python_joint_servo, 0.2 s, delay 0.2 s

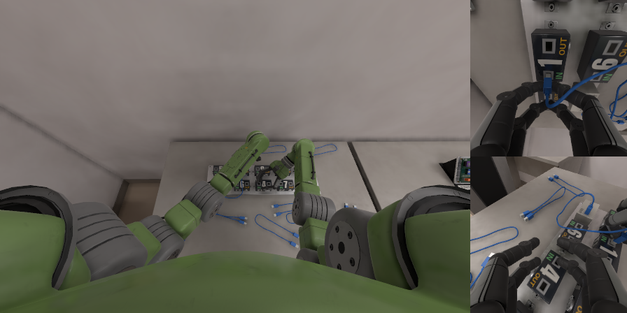R joints 15 -17 70 23 95 -149 13, 364 -137 95, -41 64 -65, 82 57 5, 27, tips 19 -21 147, 18 21 146, -18 21 146, -18 -21 147. L joints -37 7 44 40 27 -129 81, 469 4 84, 2 38 -92, -100 1 -2, 6, tips 18 9 146, 18 -13 146, -18 -5 147, -18 4 147. Torso joints 810. Base. Head 0 60. Camera 99 -1 840, 49 0 -87, 0 -100 0
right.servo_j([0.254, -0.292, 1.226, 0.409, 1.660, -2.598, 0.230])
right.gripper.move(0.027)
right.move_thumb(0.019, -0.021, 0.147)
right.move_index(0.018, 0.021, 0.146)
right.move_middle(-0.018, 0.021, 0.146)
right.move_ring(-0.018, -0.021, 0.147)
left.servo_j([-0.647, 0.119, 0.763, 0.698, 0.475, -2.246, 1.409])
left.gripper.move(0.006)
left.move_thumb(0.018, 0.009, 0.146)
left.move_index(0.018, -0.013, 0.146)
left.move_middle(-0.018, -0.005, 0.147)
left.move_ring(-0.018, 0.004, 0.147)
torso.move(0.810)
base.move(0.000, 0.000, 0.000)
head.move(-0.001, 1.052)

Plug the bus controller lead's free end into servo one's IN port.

right.servo_j([0.253, -0.286, 1.222, 0.407, 1.659, -2.598, 0.230])
right.gripper.move(0.026)
right.move_ring(-0.018, -0.021, 0.146)
left.servo_j([-0.645, 0.138, 0.722, 0.689, 0.446, -2.196, 1.387])
left.gripper.move(0.000)
left.move_thumb(0.018, -0.021, 0.127)
left.move_index(0.018, 0.029, 0.116)
left.move_middle(-0.018, 0.038, 0.111)
left.move_ring(-0.018, -0.038, 0.111)
head.move(-0.003, 1.053)
